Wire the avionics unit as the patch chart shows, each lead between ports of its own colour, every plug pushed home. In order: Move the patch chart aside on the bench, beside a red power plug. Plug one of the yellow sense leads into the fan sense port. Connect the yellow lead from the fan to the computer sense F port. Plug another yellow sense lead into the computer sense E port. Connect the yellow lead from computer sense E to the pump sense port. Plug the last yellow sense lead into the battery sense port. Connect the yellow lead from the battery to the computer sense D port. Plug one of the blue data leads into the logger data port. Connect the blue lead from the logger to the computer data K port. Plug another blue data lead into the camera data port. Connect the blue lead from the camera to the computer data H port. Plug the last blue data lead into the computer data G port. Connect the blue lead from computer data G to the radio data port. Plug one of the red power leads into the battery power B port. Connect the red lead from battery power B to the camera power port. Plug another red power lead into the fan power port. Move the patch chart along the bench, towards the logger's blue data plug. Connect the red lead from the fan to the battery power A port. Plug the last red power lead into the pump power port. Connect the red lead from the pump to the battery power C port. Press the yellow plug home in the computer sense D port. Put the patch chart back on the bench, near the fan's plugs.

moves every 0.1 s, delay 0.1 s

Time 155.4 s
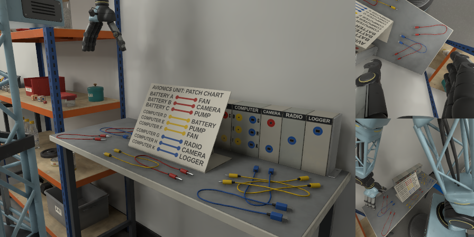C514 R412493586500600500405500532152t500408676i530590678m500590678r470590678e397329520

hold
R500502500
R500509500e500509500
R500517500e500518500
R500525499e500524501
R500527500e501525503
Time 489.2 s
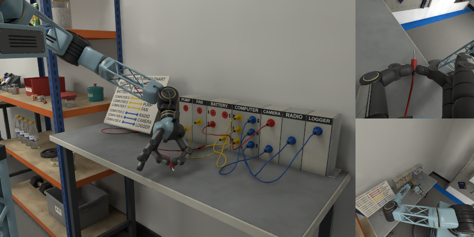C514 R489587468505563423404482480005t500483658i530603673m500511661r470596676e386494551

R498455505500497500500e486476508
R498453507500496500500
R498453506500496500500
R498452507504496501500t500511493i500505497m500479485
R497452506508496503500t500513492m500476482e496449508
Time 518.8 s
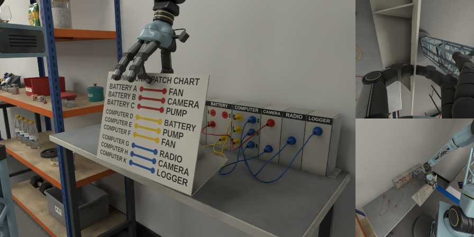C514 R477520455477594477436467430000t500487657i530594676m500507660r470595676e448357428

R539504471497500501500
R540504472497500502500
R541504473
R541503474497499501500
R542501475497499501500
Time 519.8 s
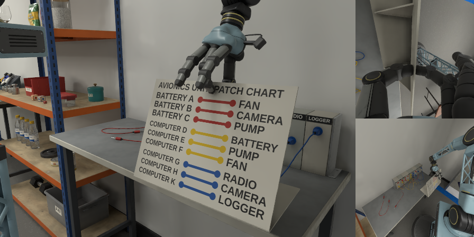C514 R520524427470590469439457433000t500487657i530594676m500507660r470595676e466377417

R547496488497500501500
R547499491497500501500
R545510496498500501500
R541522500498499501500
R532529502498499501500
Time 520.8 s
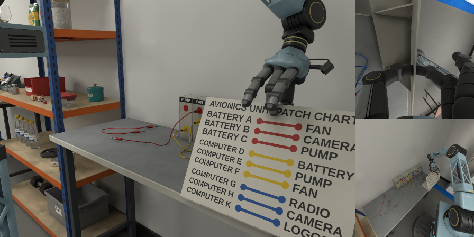C514 R556537422466587464442450436000t500487657i530594676m500507660r470595676e487413422

R499500500
Rt500518489m500468472
R500502500t500514492m500475480
Rt500505497m500490494
R499501500t500499500m500499500
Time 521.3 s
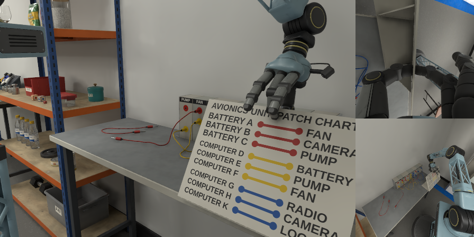C514 R557540422466586463442450436000t500487657i530594676m500507660r470595676e487415423

Rm500501500
Rt500499500
hold
Rt500497500i500504498m500503500r500504498
Rt500493500i500512494m500509500r500512494
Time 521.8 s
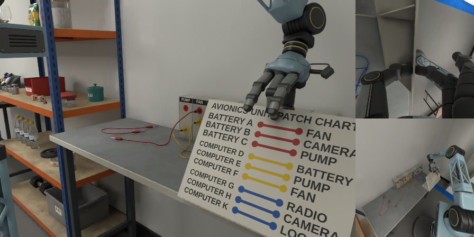C514 R557540422466587463442450436000t500485658i530594676m500509660r470595676e487414423

Rt500488500i500516491m500514500r500517491
Rt500486501i500520488r500516490
Rt500493500m500506500r500516489
Rt500499500i500510494r500513490
R500498501t500503500i500508494
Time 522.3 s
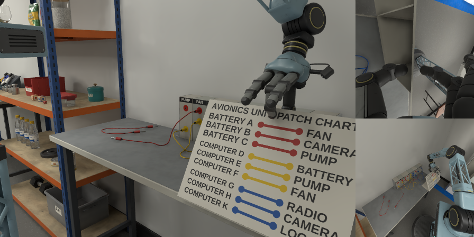C514 R557540422466587463442450436027t500472658i530616664m500522660r470616664e487414423

R503491504r500503497
R507482508i500503497r500503497
R510473512i500502498r500504496
R511469513t500501500
R508478509
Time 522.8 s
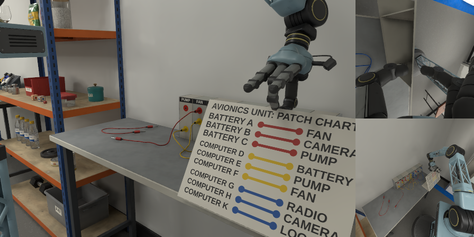C514 R559534425467587463442450436024t500475658i530624658m500522660r470621660e487413424

Rr500503497
hold
hold
R499485500500493499500t500499500m500502500r500503497
R497471502499485497500
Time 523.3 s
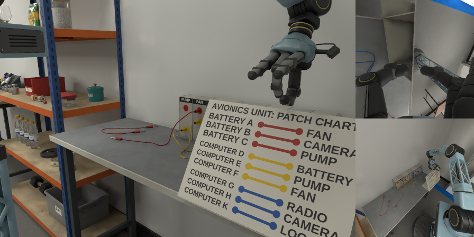C514 R561528427466587463442450436024t500475658i530624657m500522660r470620661e487412426

R492468508499481495500
R484479515499481495500t500499500r500503497
R479491521500481496500
R475500525500481496500r500503497
R472504527500481496500r500503497
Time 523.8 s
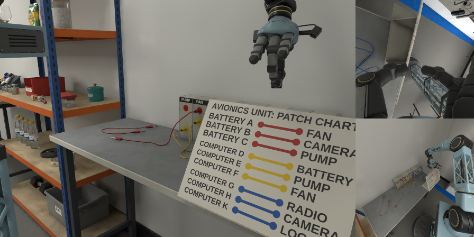C514 R557517432485588455461453421027t500474658i530624657m500524660r470618662e477392427

R471505529500482496500r500503497
R472507529501482496500
R472507528501481496500
R472507526501481496500
R472507527502481496500r500506495
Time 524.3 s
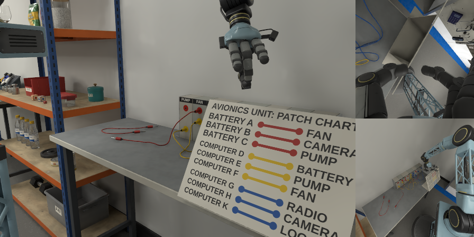C514 R543521447508588454486455412027t500474658i530624657m500524660r470616665e468378434

R472508527502482496500
R472508527502482496500
R473508527503481496500r500505496
R473508527503481497500r500505496
R473508526503481497500r500505496
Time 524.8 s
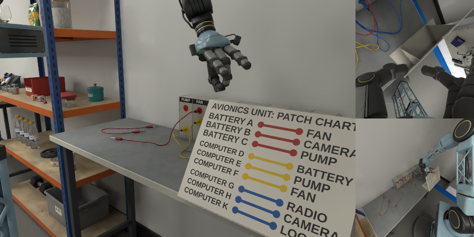C514 R529525461529588463514458410027t500474658i530624657m500524660r470619662e460369441

R473509526503481497500r500504496
R473509527503482497500
R472509527504482497500
R472509527504481497500
R472509526504481497500
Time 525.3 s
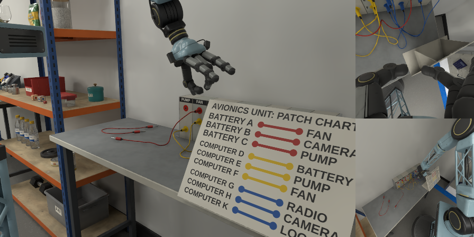C514 R516529475544588480541461418027t500474658i530624657m500524660r470624657e455364448

R473509527505481498500e505504493
R474510526505481498500e510507487
R475510526505481498500e512510486
R474510526505481498500e514513486
R474509527505481499500e515514485
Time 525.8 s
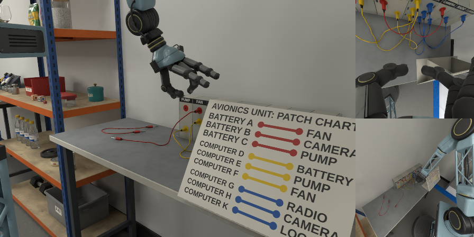C514 R502534490550586502565464433027t500474658i530624657m500524660r470625657e458367446

R474510526505481499500e517516484
R475510526505481499500e518519484
R474511526506481499500e519521484
R475510526506481500500e519522485
R474511526506481500500e519523486
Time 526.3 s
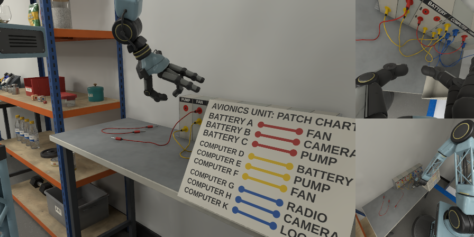C514 R488539504547584526583466456027t500474658i530624657m500524660r470625657e466375440

R476510527505481500500e519525486
R477510526505482501500e518524487
R486506516504489501500
R495503505
hold
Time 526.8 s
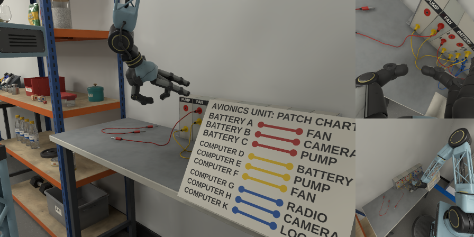C514 R476544517536582545593470480027t500474658i530624657m500524660r470625657e473385436

hold
hold
hold
R494498506502493500500
R487498513503486501500
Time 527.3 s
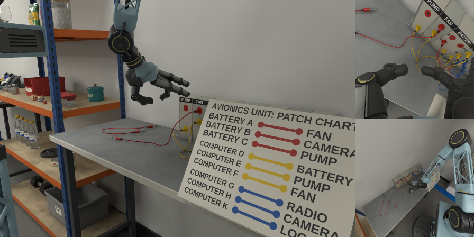C514 R476544517536582546593470480027t500474658i530624657m500524660r470625657e474386435

R482506518504482501500
R480515521505482502500
R479521523505482502500
R479522523505481503500
R478522523505481503500
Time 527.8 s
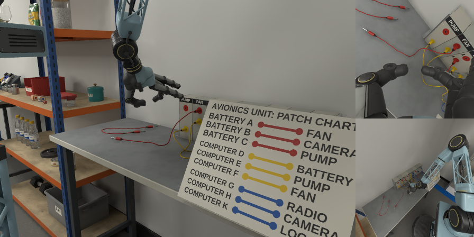C514 R466548527519579559596472505027t500474658i530624657m500524660r470625657e480396430

R478522523505482503500
R478523523504482503500
R479523523504481503500
R479523523504481504500
R479523522504482504500
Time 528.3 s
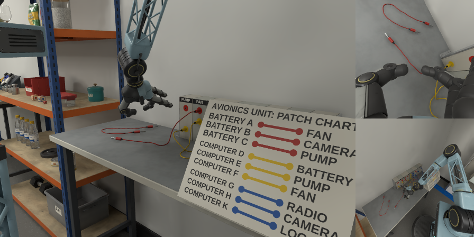C514 R455560539495574567590475535027t500474658i530624657m500524660r470625657e488416429

R479524522503482505500
R478524523503482505500
R479524524503481505500
R479524523503482505500
R480525523502482505500
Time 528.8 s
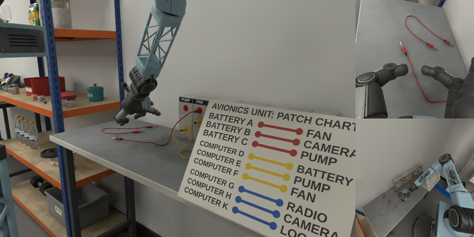C514 R443572551467569564576479561027t500474658i530624657m500524660r470625657e494442429

R481526521502482504500
R486526516502484504500
R491523510501488504500
R496514504500493502500
R498505502
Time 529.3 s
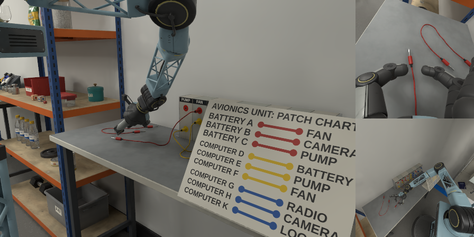C514 R434585560444564553557482580027t500474658i530624657m500524660r470625657e494467435

hold
hold
R490505507
R480512513
R479520513
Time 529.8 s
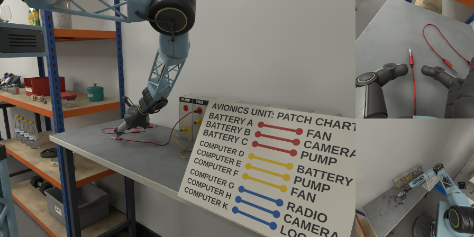C514 R433587561443563552555482582027t500474658i530624657m500524660r470625657e493470437

R488524508
R495522503
R498516501
R499509500
hold
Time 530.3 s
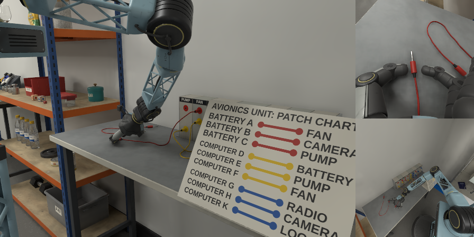C514 R427596565443563552555483582027t500474658i530624657m500524660r470625657e492478444

hold
hold
R502502500t500498501
R503501499t500501501m500498500
R503501499t500504501m500495500
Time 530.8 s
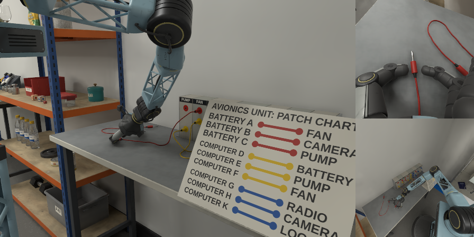C514 R427597565443564551555484582026t500475657i530624657m500524660r470625657e492477445

hold
Rt500504500m500495500
R501501501t500504500m500495500
Rm500495500
Rt500504500m500495500
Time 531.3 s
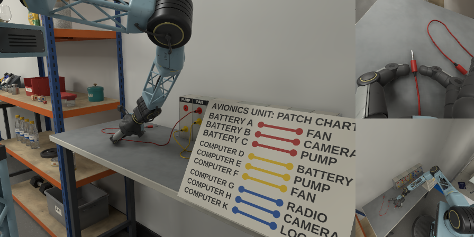C514 R427597565443564551555483582016t500478658i530624657m500518660r470625657e492477444

Rt500504500m500495500
Rt500504500m500495500
Rt500505499m500495500
Rt500500499m500499499
Rt500507495i500497503m500488492r500496503
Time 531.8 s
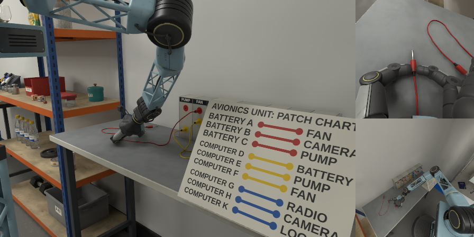C514 R427597565443564552555483582007t500482659i530624657m500512661r470625657e492477444

Rt500515490i500493506m500476483r500493506
Rt500521486m500469476r500492506
Ri500492506r500492506
R500498500t500522485i500492506m500468476r500492506
R500495500i500492506r500492505
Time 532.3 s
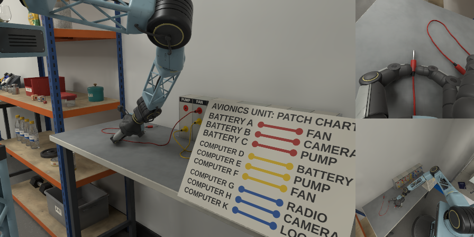C514 R427597565443564552555483582006t500482659i530617663m500511660r470616663e492478444

R502491500t500521486i500492505m500470479r500492505
R503488499t500518488i500492505m500475483r500492505
R505484497t500515491i500492505m500479487r500492505
R506483497t500512493i500492505m500484491r500492504
R505488498i500492504r500491504
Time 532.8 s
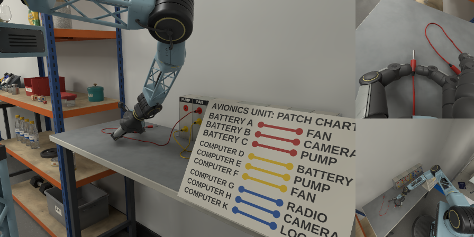C514 R428592564443564552555482582006t500482659i530605672m500511660r470604672e492473443

Ri500496502m500484490r500492504
hold
Ri500498500
R500497500
R500485499500505501500
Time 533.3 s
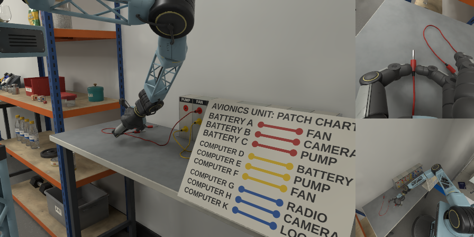C514 R430589564443564552555482582006t500482659i530597675m500511661r470594677e493471441

R499470499500511501500i500498501r500501500
R499458498499516501500
R498452499499519501500t500512492i500499501m500482489
R499450499499519501500t500514490m500479486
R501450497499519502500t500517489m500476483
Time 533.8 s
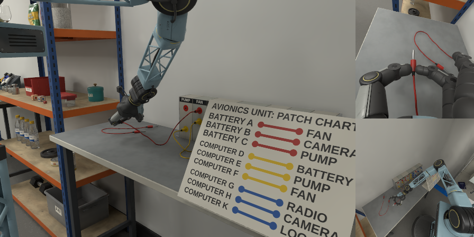C514 R430573564454564562571484569006t500482659i530594676m500511661r470595677e494454439

R510453492499519502500t500518487m500473480
R519459486500519502500t500520486m500471478
R529468480500519501500t500522484m500468475
R535477476500519502500
R539484474500519502500
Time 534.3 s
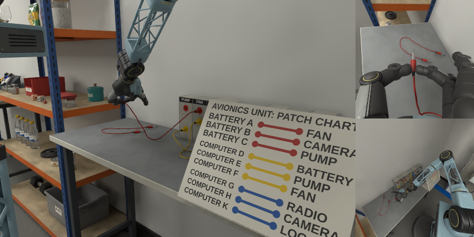C514 R437551558476564573591487541005t500482659i530594677m500511661r470594677e492428431

R540490473500520502500
R541493473500520501500
R541496473500519501500t500520486m500471478
R542499473500519502500t500522484m500468475
R542500472500520502500
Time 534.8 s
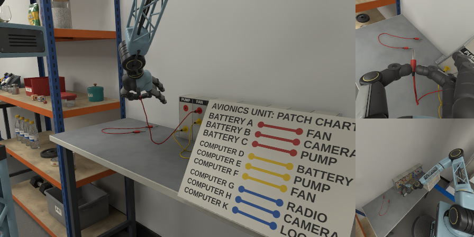C514 R459545545501564577599491507005t500482659i530594677m500511661r470594677e488422411

R542501472500520501500
R541502473500519501500
R542503474501519501500
R543503475501520501500
R543504476500520501500
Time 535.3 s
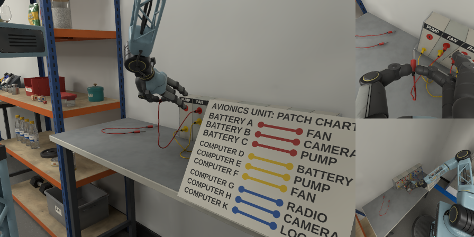C514 R479546531522564573597494476005t500482659i530594677m500511661r470594677e485423397

R543504478500520501500
R544506480501520501500e499509492
R545508483501520501500e501513496
R547513491501517501500e505515504
R546517501500513500500e509517514
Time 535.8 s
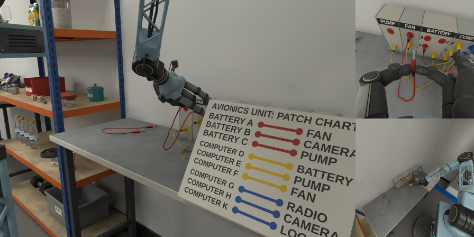C514 R504549518546564561581497441005t500482659i530594677m500511661r470594677e483426391

R539520512500507500500e510520518
R530521518
R521519520
R516514518
R508509511
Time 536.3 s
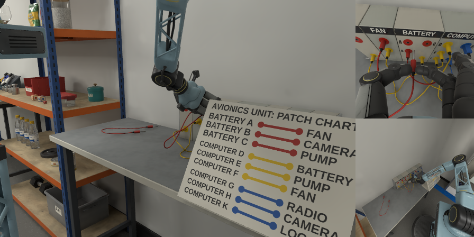C514 R523559523553564556573499432005t500482659i530594677m500511661r470594677e488436399

R502503504
Rt500521484m500470477r500499500
Rt500518487i500497501m500475482r500497501
Rt500515490i500495502m500479486r500494502
R499500502t500512492m500484490
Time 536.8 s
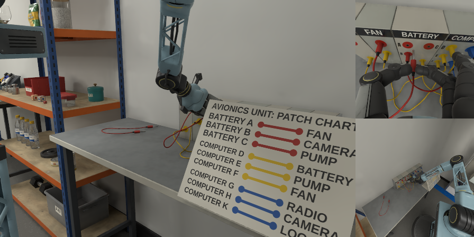C514 R525561526553564555573498432005t500482659i530594677m500511661r470593677e489438402

R498501506500501500500i500499500r500499500
R496501510500502500500i500502499r500503499
R496502512
R497501511499501499500i500503499r500503499
R500500508
